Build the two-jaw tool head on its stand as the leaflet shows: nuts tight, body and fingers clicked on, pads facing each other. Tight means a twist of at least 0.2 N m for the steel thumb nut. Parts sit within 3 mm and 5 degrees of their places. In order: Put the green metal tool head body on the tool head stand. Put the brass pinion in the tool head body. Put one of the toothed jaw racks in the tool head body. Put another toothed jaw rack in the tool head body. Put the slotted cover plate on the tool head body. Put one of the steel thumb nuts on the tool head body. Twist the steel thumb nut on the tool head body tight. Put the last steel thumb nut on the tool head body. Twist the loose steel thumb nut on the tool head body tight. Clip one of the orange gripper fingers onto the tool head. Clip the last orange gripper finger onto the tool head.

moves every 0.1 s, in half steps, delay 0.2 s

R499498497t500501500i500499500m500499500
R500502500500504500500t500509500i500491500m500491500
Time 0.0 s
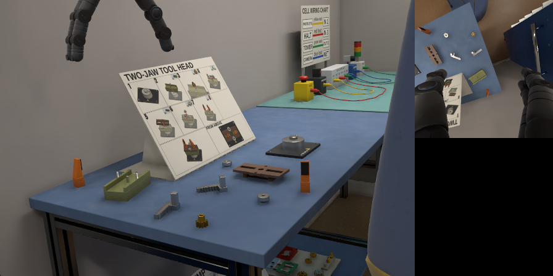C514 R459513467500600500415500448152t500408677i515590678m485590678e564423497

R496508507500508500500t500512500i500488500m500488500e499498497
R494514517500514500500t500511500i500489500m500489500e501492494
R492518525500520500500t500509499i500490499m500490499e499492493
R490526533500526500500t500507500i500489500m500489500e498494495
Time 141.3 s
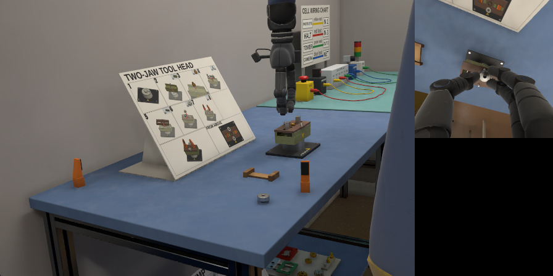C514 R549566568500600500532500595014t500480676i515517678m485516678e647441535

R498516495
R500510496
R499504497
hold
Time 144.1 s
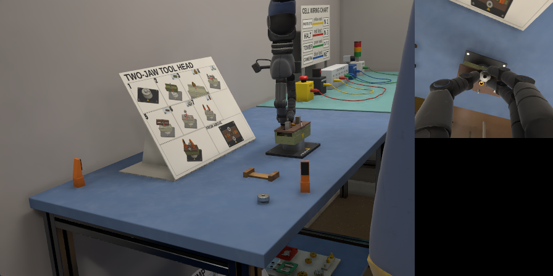C514 R549573568500600500532500595014t500480676i515517678m485516678e646445537

hold
hold
hold
hold
R499498497
hold
R499498497
R499500497
hold
R499496497
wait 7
Rt500506498i500495498
hold
Ri500496498
Rt500505498
Ri500496499m500496499
hold
hold
hold
hold
hold
hold
R499498497500504500500
R499498497500512500500
R499498497500520500500
R499498497500524500500
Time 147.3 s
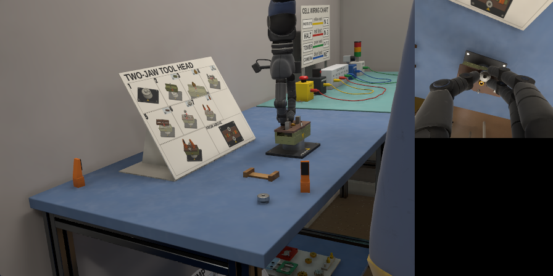C514 R549573568500600500532500595014t500480676i515517678m485516678e646446537

R499498497500524500500
R499498497500524500500
R499498497500524500500
R499498497500524500500
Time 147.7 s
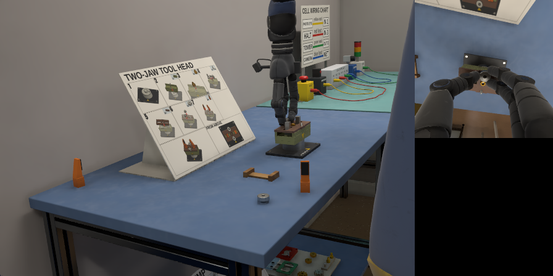C514 R549573568500600500548500588014t500480676i515517678m485517678e647447537

R500498496500524500500
R500498496500520500500
hold
hold
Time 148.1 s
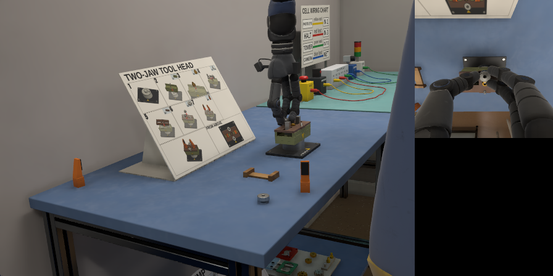C514 R549573568500600500563500578014t500480676i515517678m485517678e648449538

Rt500504499i500496499m500496499e511538514
Rt500502499i500498499m500498499e511546517
R501498498t500499500i500500499m500501500
Rt500498500i500502500m500502500
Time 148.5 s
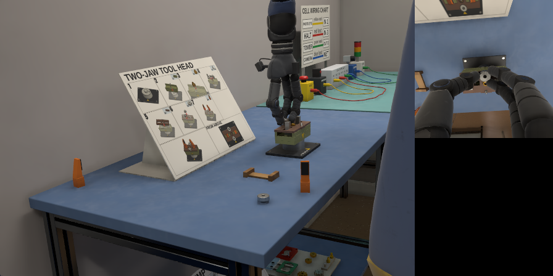C514 R549573568500600500566500575014t500480676i515517678m485517678e649452539

Rt500497500i500504500m500504500
hold
hold
Rt500501500m500503500
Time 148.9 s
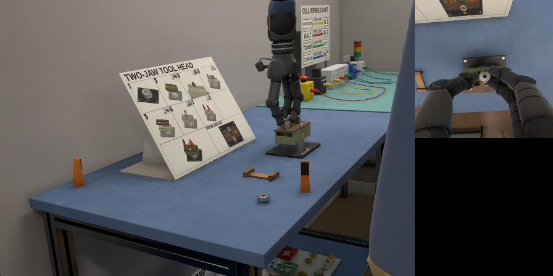C514 R549573568500600500566500575017t500478676i515518678m485518678e650454540

hold
Rt500501500
Rm500503501
hold
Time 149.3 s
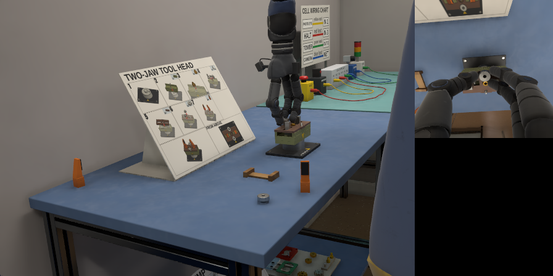C514 R549573568500600500566500575020t500477676i515521678m485519677e650454540

hold
R499496497m500503501
R500494496
R502492496m500503501
hold
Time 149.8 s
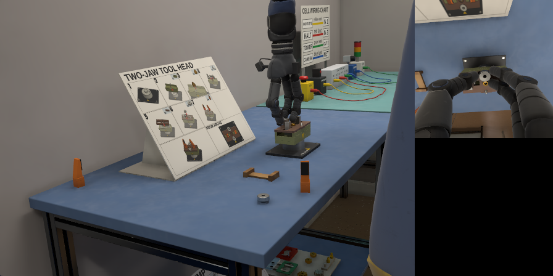C514 R549573568500600500566500575020t500478676i515521678m485520678e649454540

hold
R499496497m500501501
hold
Rm500500501
Rt500503500i500496500m500495499
Rt500504500m500493499
Rt500504500i500496500m500493499
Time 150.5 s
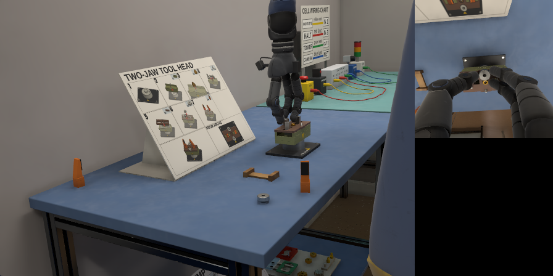C514 R549572568500600500566500575021t500478676i515521678m485522679e650454540

Rt500499500i500501500m500494500
Ri500501500m500495500
Rt500502499i500498499m500499499
Rt500506499i500495499m500498499
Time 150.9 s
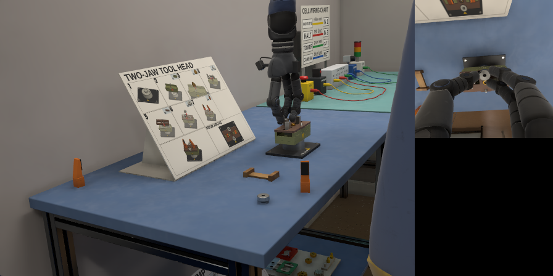C514 R549572568500600500566500575016t500479677i515519678m485516678e650454540

Rt500505499i500496499m500499499
Ri500498499
hold
Ri500497499m500498499
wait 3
R499496497501514498500
R499496497501528498500
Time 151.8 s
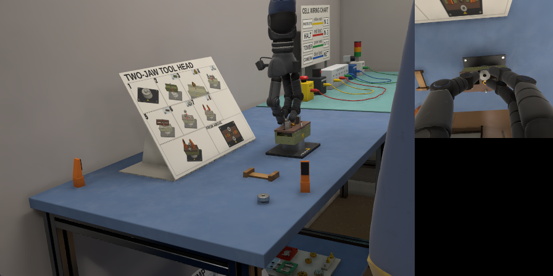C514 R549572568500600500566500575015t500480677i515518678m485515678e650454540

R499498497502542501500
R498498499502554501500
R498498499500558500500
R498498499500558500500t500505498m500498499
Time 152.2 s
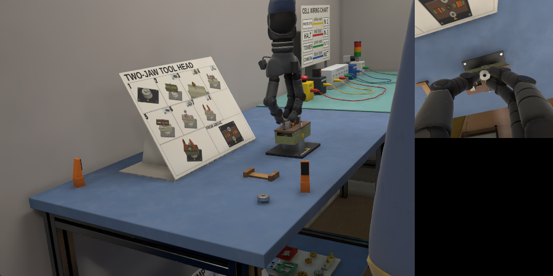C514 R549572568500600500582500557014t500480677i515518678m485515678e650455540

R498498499500558500500e500514504
R498498499500558500500i500497499m500497499e494494499
R500498500500558500500e491484495
R501498498500558500500
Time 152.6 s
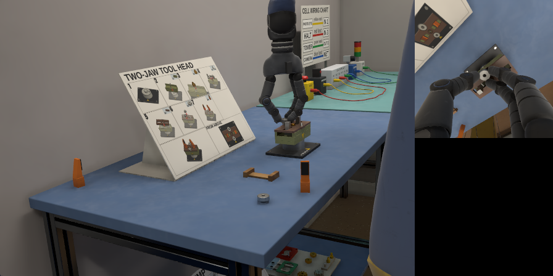C514 R549572568500600500598500522014t500480676i515518678m485515678e651458541

R501498498501560498500
R500498500501558498500
R500498500502558501500e500512504
R502498501502554501500e500498500
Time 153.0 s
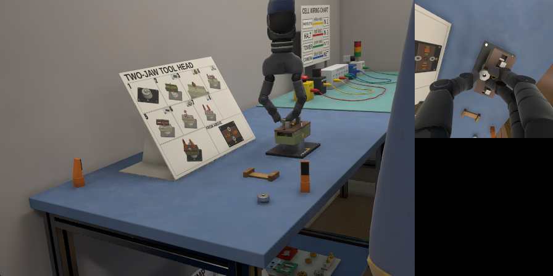C514 R549572569500600500596500472014t500480676i515517678m485514678e650457541

R503498499500534500500
R501498498
hold
hold
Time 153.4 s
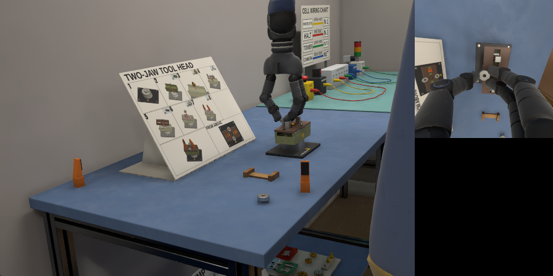C514 R549572569500600500583500444013t500480676i515517678m485514678e651457541

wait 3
R501498498501514498500
R499498497501534498500
R501498498500554500500e496500500
R501498498500568500500e494484495
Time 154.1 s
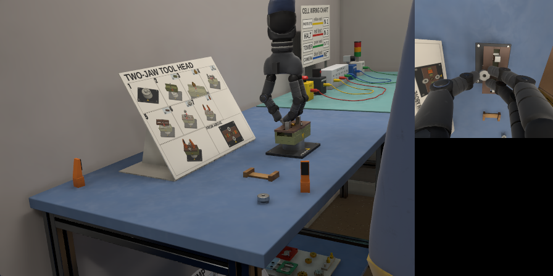C514 R549572569500600500580500440013t500480676i515517678m485514678e651458541

R501498498500574500500
R503498499500576500500e503512504
R503498499500578500500
R502498496501576498500e497502501
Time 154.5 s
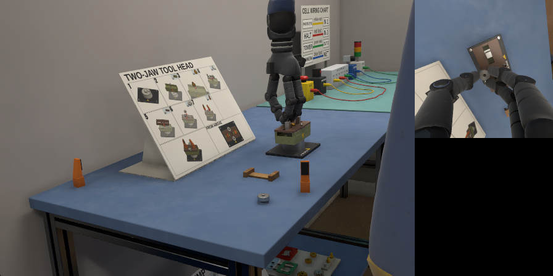C514 R549572569500600500544500410013t500480676i515517677m485514678e650457541

R502498496501576498500e495490497
R502498496500576500500
R502498496500576500500e504514505
R502498496500578500500e501508503
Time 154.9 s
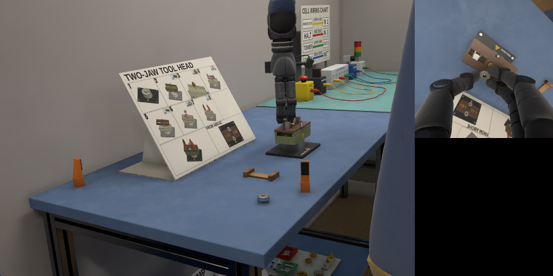C514 R549572569500600500488500401013t500480676i515516677m485515678e650456541

R500498496500578500500e495490497
R501498494500578500500
R501498494500576500500e498510504
R502500496500576500500
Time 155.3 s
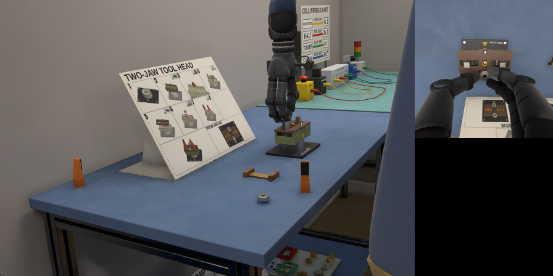C514 R550572569500600500435500424013t500481676i515516677m485516678e651456541

R500500496500576500500e494496499
R501500494500576500500i500500501m500494498e493488496
R499498493500576500500
R500500496500576500500
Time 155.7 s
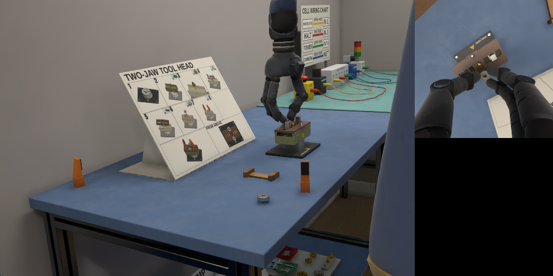C514 R550572569500600500404500472012t500482676i515516677m485516678e651457541

R500500496500576500500e499518506
R498500495500576500500i500498499e492492498
R498500495500576500500e490488497
R498498495500578500500
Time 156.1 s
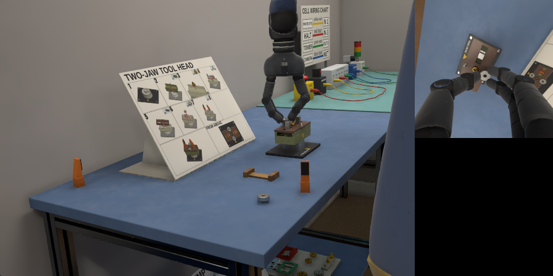C514 R550572569500600500404500529012t500482676i515517678m485516678e652458541

R500500496500576500500
R500500496500574500500e504520506
R500498496500560500500
R500498496500544500500
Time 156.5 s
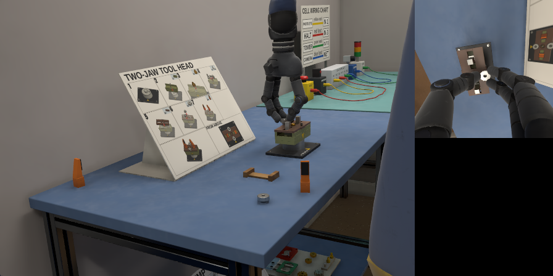C514 R550572568500600500436500577012t500482676i515516678m485516678e652458541

R500500496500522500500
hold
hold
hold
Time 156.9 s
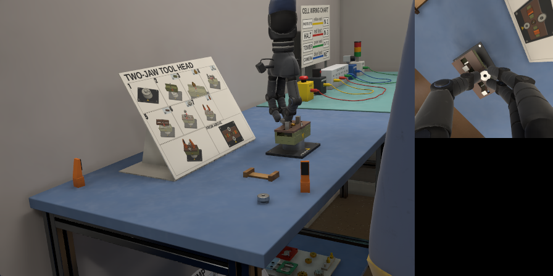C514 R550572568500600500465500594012t500482675i515516678m485516678e652460542

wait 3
R499498497t500501500i500499500m500497499
R499496497t500499500i500499500m500499500
R499494497t500498500i500502500m500502500
R499492497500496500500t500498500i500503500m500502500
R499492497500484500500i500502500m500502500
R499492497500466500500t500501500e495490497
R499494497500438500500t500499500i500501500m500503500e494484495
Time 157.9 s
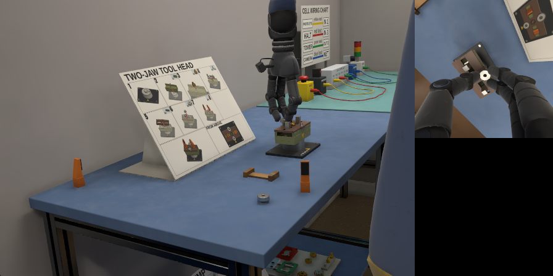C514 R550572568500600500464500593015t500480676i515518678m485518678e652460542

R499494497500414500500t500499501m500502500
R501496498500402500500t500498501e494484495
R501496498500402500500i500501500
R501498498500402500500t500499500e491484495
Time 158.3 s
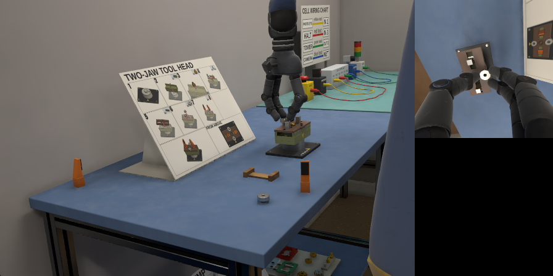C514 R550571568500600500428500570017t500480676i515519678m485520678e651456541

R498498499500400500500
R500496500500402500500e488478492
R500496500500402500500
R498496499502402501500e488478492
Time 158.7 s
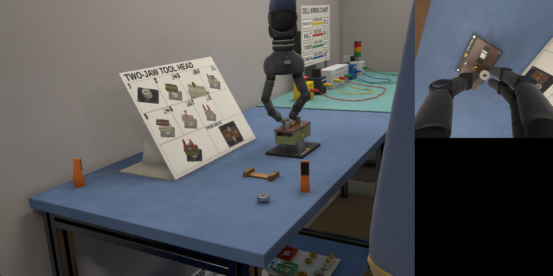C514 R550571569500600500400500502019t500478676i515520678m485520678e650452539

R497498496502402501500
R499496497500402500500
R498496499500400500500e482478491
R498496499501400498500
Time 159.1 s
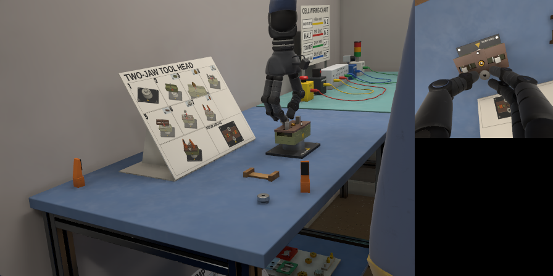C514 R550571569500600500424500435020t500478676i515520678m485520678e648446537

R496496498500402500500e481476488
R496496498500402500500
R499498497502402501500e483476489
R497496496502402501500
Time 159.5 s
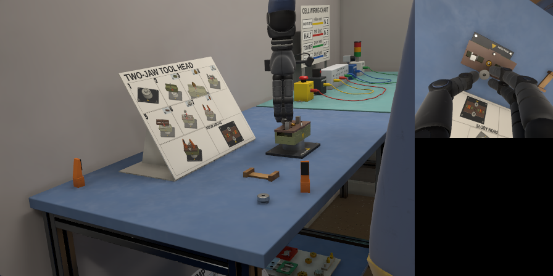C514 R549571569500600500489500401020t500478676i515520678m485520678e644440534

R497496496500402500500
R497496496500402500500e478476486
R499496497500402500500
R500496496500402500500e477474484
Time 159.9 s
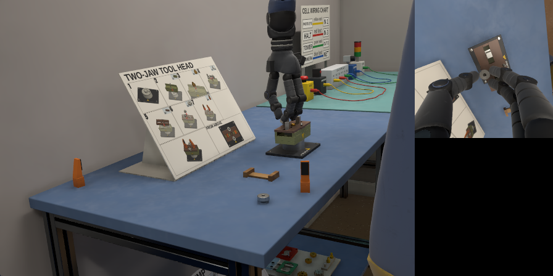C514 R549571569500600500559500419020t500478676i515520678m485520678e640434531

R498496495500402500500
R498496495500404500500e488492494
R501498494500404500500e499504502
R502498496500406500500e503506504
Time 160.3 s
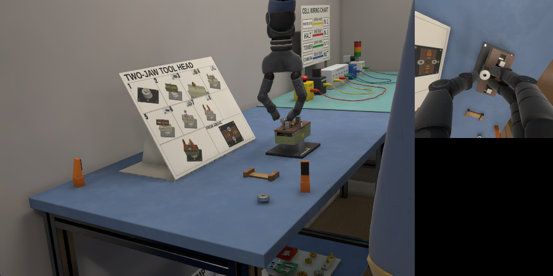C514 R549571569500600500596500472020t500478676i515520678m485520678e635427527

R500496496500406500500e500506504
R500496496500406500500e500506504
R500496496500406500500e500506504
R500498496500410500500e502508505
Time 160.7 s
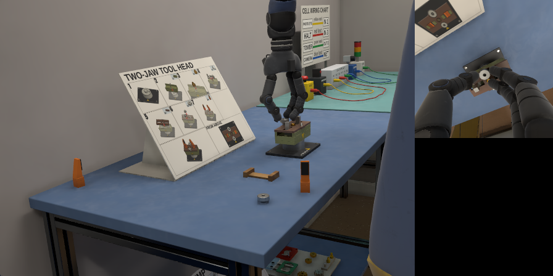C514 R549571568500600500586500550020t500478676i515520678m485520678e636427526

R500504496500432500500e505520512
R501506498500458500500e510526516
R501504498500480500500
hold
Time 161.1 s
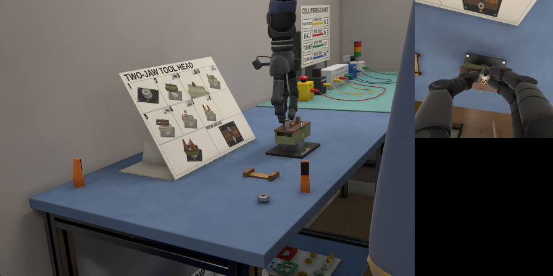C514 R549572568500600500540500592020t500478676i515520678m485520678e636428527

hold
hold
hold
Ri500499500m500499500
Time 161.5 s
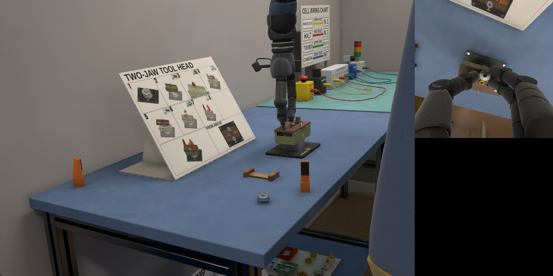C514 R549573568500600500532500595020t500478676i515520678m485520678e637429528

Rt500505500i500495500m500494500
hold
Ri500495500m500494500
Rt500501499i500498499m500498499
Rt500504498i500496498m500497498
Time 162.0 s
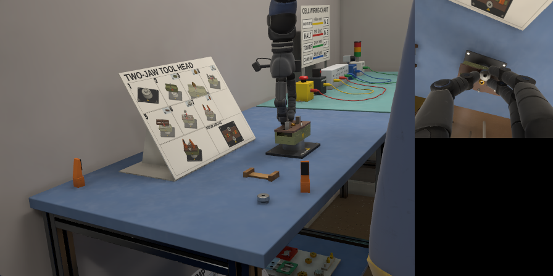C514 R549572568500600500532500595015t500480677i515518679m485517679e637429528

hold
Rt500506498i500495498m500496498
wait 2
R497496496500514500500e513528518
R497496496500534500500e529552531
R498498499500554500500e543582544
R498500499500570500500e548608551
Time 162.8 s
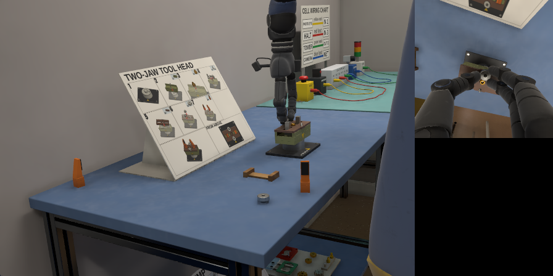C514 R549572568500600500539500592012t500482676i515517678m485517678e639431529

R498500499500578500500e536596543
R498500499500580500500
R499500497501580498500
R499500497501578498500e497516505
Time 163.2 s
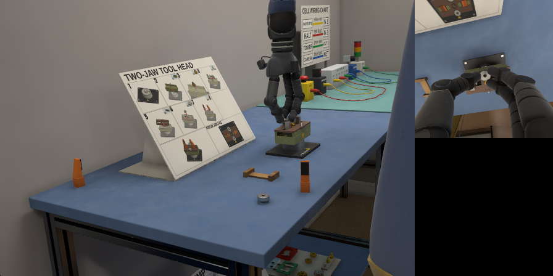C514 R549572568499600500575501566011t500482676i515516677m485516678e648449538

R499500497500578500500
R501500498500580500500e499516506
R501500498500580500500
R501500498500580500500
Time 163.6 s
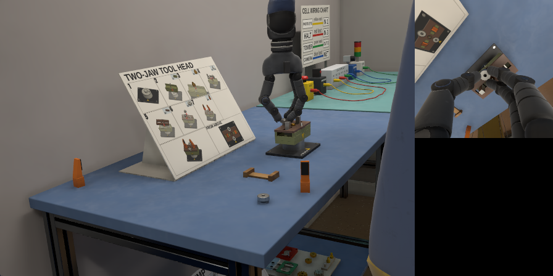C514 R549572569500600500600500506011t500482676i515516677m485515677e649453539

R501500498500580500500
R501500498501580498500e498522508
R501500498501578498500
R501500498500578500500i500499500m500498500e494496499
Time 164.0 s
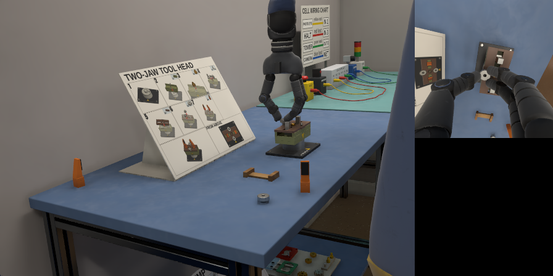C514 R549572569499600500586501449010t500482676i515515677m485515677e651457541

R502500496500580500500e493488496
R502500496500580500500
R502500496500578500500
R502500496500578500500e497502501
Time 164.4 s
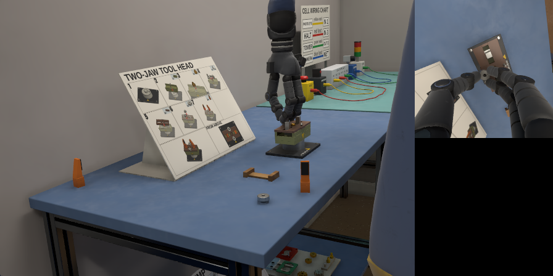C514 R549572569500600501543501410010t500482676i515515677m485515678e650456541

R502502496500580500500e493488496
R502500496500580500500
R502500496498580499500e499518506
R502502496498578499500e500512504
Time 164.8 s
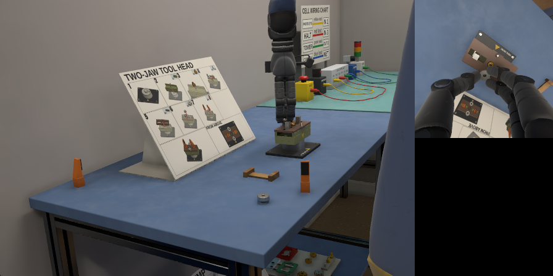C514 R549572570500600501485501401010t500482676i515515677m485515678e651456541

R500500496500580500500e495492497
R501500494500578500500
R501500494500578500500e500512504
R500502496500580500500
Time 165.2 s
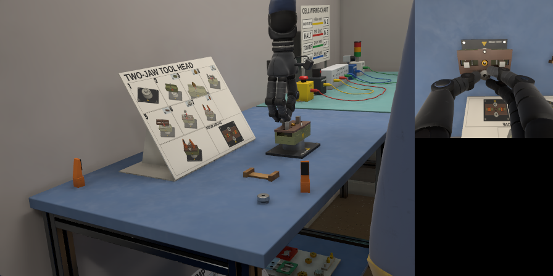C514 R550572570500600500433500426010t500483676i515515677m485515678e651456541

R500500496500580500500e496506503
R500500496500578500500
R499500493500578500500e495502502
R498502495500578500500e493488496
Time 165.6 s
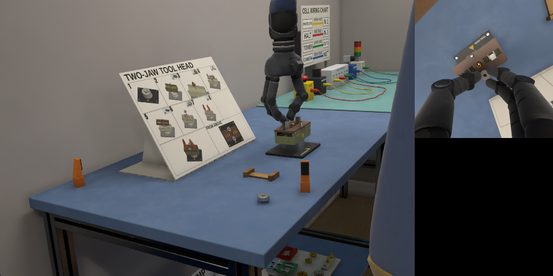C514 R550572569500600500403500476009t500483675i515515677m485515678e652457541

R498500495500580500500
R498500495500578500500e500514504
R498502495500578500500
R498502495500580500500e494496499
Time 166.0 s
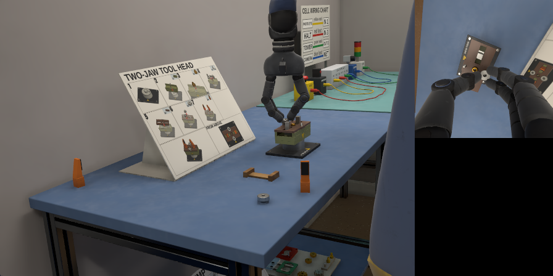C514 R550572569500600500404500527009t500484675i515515677m485515678e651456541

R497502496500580500500e495490497
R497500496500576500500
R499502497500560500500
R499502497500544500500e500512504
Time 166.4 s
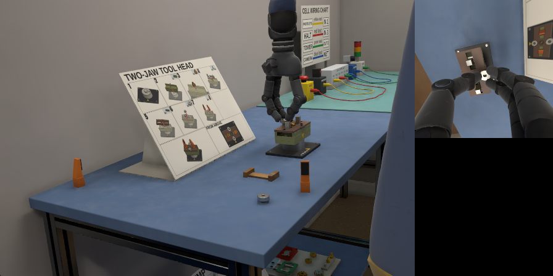C514 R550572568500600500435500576008t500484675i515514677m485515678e651456541

R500502496500524500500
hold
R499500497i500499500m500497499
hold
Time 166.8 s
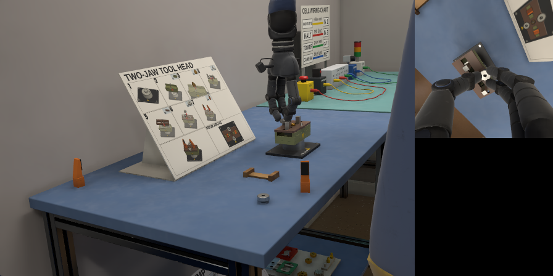C514 R550572568500600500465500594008t500484675i515515677m485515678e651457541

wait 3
Rt500501500m500499500
R499498497t500499500i500499500m500499500
R499496497t500498500i500502500m500502500
R499494497500496500500t500497500i500503500m500503500
R500494496500484500500
R500494496500466500500
R499494497500438500500t500499501i500502501m500502500e496488495
R499494497502414501500t500498501i500502501m500502500
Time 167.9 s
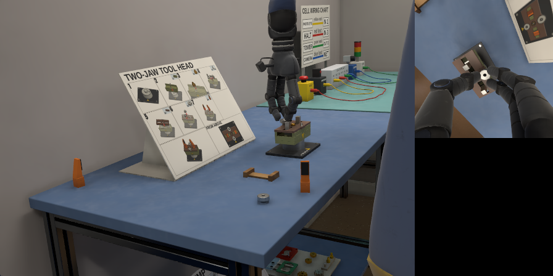C514 R550571568500600500460500592013t500482675i515516677m485517678e651457541

R499496497502404501500i500503501e492480494
R501498498500402500500
R500496500501400498500t500499500m500501500
R500498500500402500500e488480492
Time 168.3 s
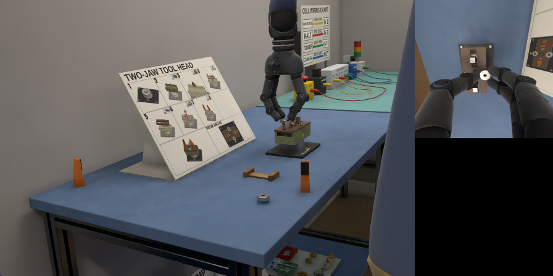C514 R550571568500600500417500555016t500480676i515518678m485519678e651453540

R500498500500402500500
R500494500500402500500
R499496497500402500500e484478492
R498496499500400500500
